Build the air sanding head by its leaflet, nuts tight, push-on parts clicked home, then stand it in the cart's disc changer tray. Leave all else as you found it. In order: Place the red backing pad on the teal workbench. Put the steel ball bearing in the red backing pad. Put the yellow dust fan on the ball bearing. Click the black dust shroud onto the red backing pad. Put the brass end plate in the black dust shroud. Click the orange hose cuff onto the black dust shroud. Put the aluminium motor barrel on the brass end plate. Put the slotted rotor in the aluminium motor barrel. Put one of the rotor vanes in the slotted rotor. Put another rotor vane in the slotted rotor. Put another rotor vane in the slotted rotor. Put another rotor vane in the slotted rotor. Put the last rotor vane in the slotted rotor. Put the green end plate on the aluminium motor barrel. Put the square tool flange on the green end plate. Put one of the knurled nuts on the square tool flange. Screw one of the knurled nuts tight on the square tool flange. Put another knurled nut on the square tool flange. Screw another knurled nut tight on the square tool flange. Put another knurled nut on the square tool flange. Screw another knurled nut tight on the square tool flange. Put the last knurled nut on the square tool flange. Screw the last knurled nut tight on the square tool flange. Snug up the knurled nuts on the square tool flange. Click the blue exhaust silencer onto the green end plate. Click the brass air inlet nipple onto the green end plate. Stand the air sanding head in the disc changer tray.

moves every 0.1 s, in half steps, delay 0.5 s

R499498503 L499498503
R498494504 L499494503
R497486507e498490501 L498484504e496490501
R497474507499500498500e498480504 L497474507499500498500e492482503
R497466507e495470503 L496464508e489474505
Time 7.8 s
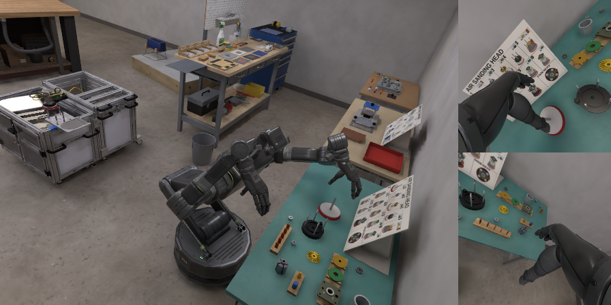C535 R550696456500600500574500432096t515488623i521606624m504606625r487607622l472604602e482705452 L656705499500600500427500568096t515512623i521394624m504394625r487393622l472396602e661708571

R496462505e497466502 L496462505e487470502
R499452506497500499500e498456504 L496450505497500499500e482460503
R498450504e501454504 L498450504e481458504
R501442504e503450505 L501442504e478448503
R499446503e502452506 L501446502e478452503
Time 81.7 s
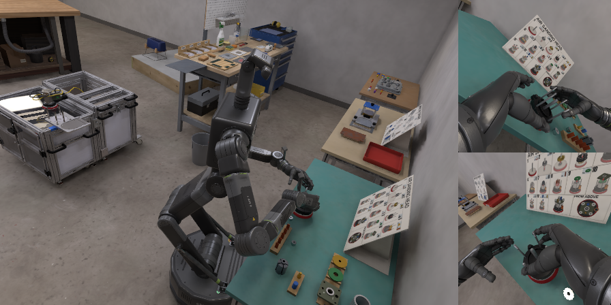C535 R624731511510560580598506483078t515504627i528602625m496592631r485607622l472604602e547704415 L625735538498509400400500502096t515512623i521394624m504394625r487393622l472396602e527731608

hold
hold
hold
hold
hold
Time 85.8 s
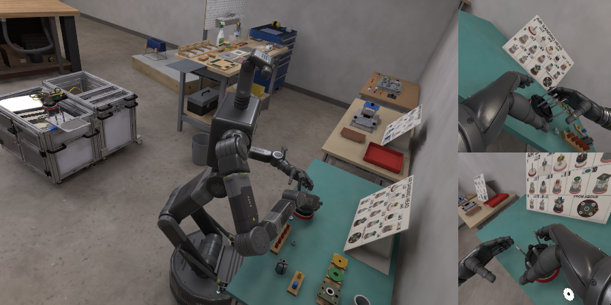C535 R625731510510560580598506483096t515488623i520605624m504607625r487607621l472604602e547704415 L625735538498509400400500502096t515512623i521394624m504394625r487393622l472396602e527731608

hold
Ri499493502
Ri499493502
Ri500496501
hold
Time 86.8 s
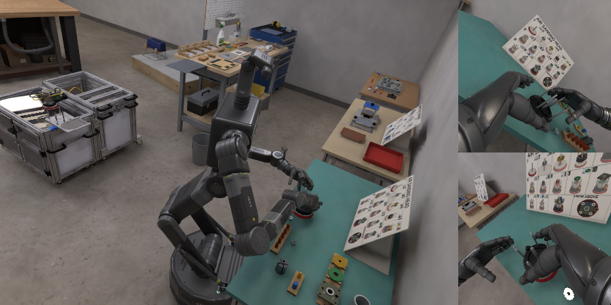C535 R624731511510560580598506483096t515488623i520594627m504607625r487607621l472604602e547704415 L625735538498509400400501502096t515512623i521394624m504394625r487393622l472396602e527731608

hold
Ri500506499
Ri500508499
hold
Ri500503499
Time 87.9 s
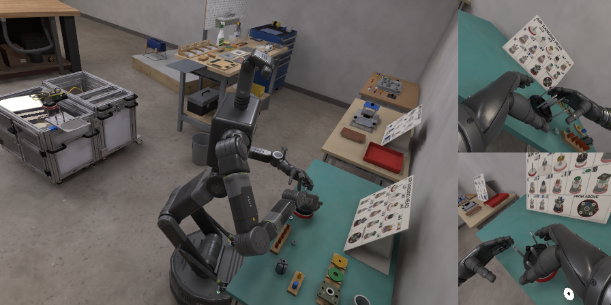C535 R624731511510560580598506483096t515488623i521605625m504607625r487607621l472604602e547704415 L625735538498509400400500502096t515512623i521394624m504394625r487393622l472396602e527731608

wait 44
R499496488
R497492475
R497480471
R496464473
R499442484
R500428486497500499500
R499452452482506503500e500446468
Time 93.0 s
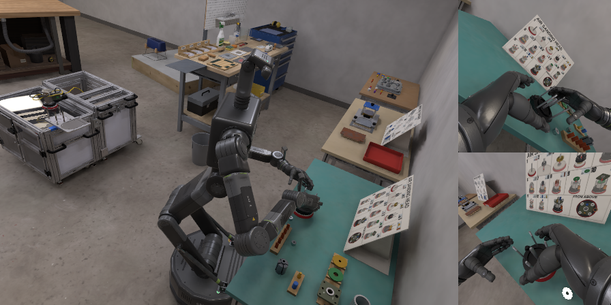C535 R624731509510560580598507483096t515488623i521605624m504607625r487607621l472604602e546704414 L625735538498509400400500502096t515512623i521394624m504394625r487393622l472396602e527731608

R495488411467512506500
R491512385461514507500
R491522378458514510500
R505524380458516512500
R523524386456516514500
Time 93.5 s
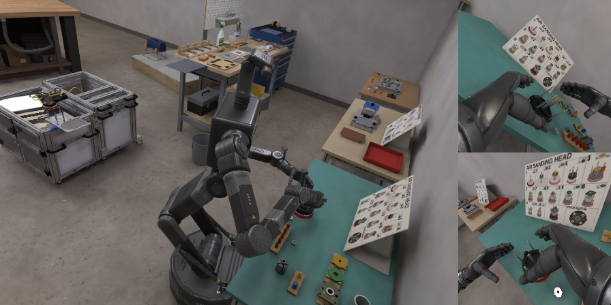C535 R623718503511561578598506482096t515488623i521605624m504607625r487607621l472604602e546696408 L625735538498509400400501502096t515512623i521394624m504394625r487393622l472396602e527731608

R551524394456516514500
R574520403456516514500
R588520412457516515500
R592524422458516517500
R585534434464514515500
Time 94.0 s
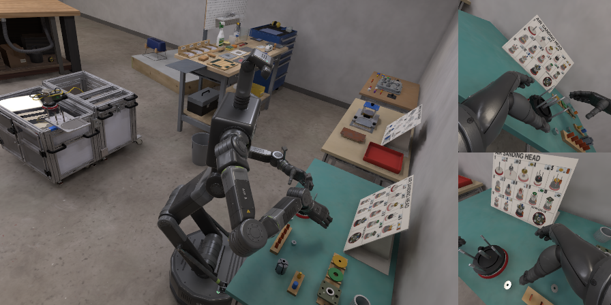C535 R623723471514586549594504466096t515488623i521605624m504607625r487607621l472604602e538681399 L625735538498509400400501502096t515512623i521394624m504394625r487393622l472396602e527731608

R574544446470510513500
R548548467481506508500
R521544485490504502500
R505528497
hold
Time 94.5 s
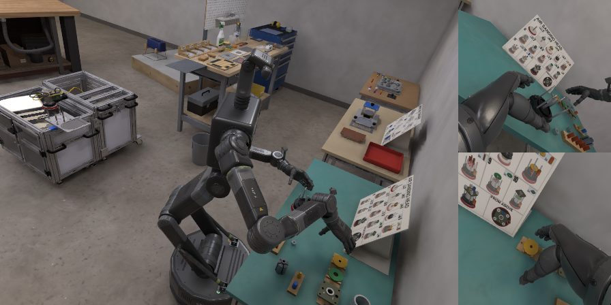C535 R643730445505599512588502452096t515488623i521605624m504607625r487607621l472604602e552681403 L625735538498509400400500502096t515512623i521394624m504394625r487393622l472396602e527731608

hold
hold
hold
hold
R501498502
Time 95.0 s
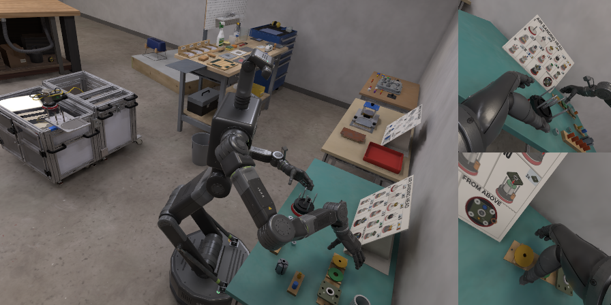C535 R651740438499600500585500448096t515488623i521605624m504607625r487607621l472604602e562684410 L625735538498509400400500502096t515512623i521394624m504394625r487393622l472396602e527731608

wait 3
Ri501500500r500497501
Ri502500500m501499500r500479500l500490505
Rm502499500r501444483l504461505
Ri502501500m502500500r502440458l507439485
Rr503461451l506449459
Ri501500500r501488467l503476458
Rr501499487l501496475
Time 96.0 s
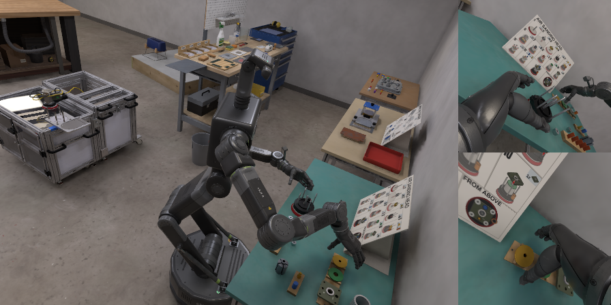C535 R651740438500600500585500448096t515488623i521605624m504607625r487605622l472604602e562684410 L625735538498509400400500502096t515512623i521394624m504394625r487393622l472396602e527731608

Rr500500497l500501490
Rr500500498
Rr500500498l500501497
Rr500500498
Rr500500498
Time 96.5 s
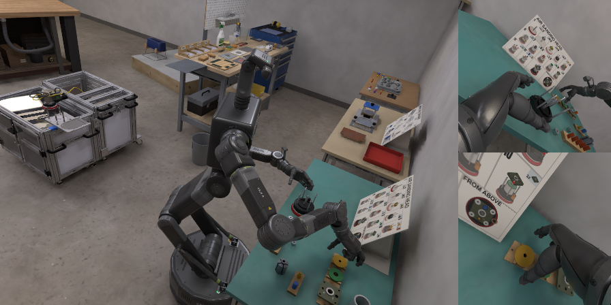C535 R651740438500600500585500448096t515488623i524606624m506607625r490540572l479538567e562684410 L625735538498509400400500502096t515512623i521394624m504394625r487393622l472396602e527731608

Rr500500498
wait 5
R500514500t500510501i500490501m501493500
R500528500t500514501i500486501m501488500
R498536501502500499500t500508501i500493501m500487501
R500534500t500505500i500495500m500494500
R500532500i500498500m500499500
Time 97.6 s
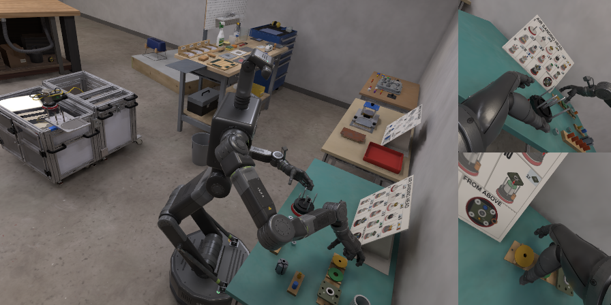C535 R651740438500600500586500448096t515488623i524606624m506607625r490540567l479539560e562684410 L625735538498509400400500502096t515512623i521394624m504394625r487393622l472396602e527731608

R500524500t500509500i500495500m500498500r500501498l500500499
R500512500t500501500i500499500r500501500l501500500
hold
hold
hold
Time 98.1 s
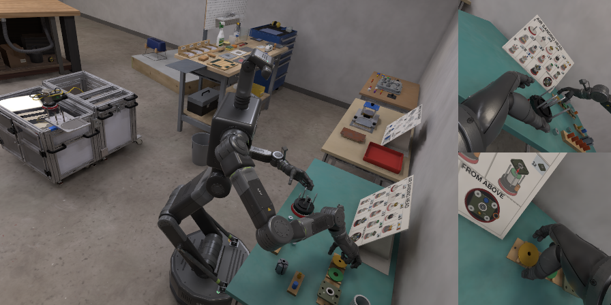C535 R651747438500600500585500448079t515500624i524594625m506593625r490540567l479539560e561687411 L625735538498509400400500502096t515512623i521394624m504394625r487393622l472396602e527731608

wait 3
R497498499
hold
R500498500
hold
hold
Rt500505500i500495500m500495500
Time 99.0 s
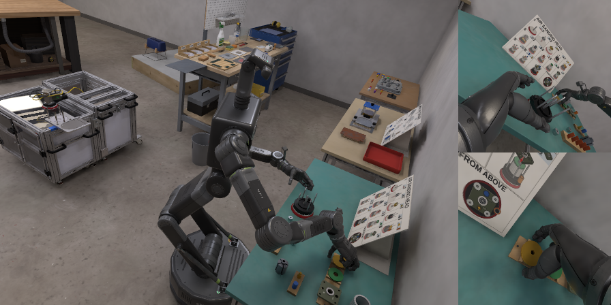C535 R651751438500600500586500448074t515503624i524591625m506592625r490541566l479539560e561688411 L625735538498509400400500502096t515512623i521394624m504394625r487393622l472396602e527731608

hold
Rt500505500i500495500m500495500
Rt500504500i500495500m500495500
Rt500504500i500495500m500495500
Rt500504500i500495500m500495500
Rt500504500i500495500m500495500
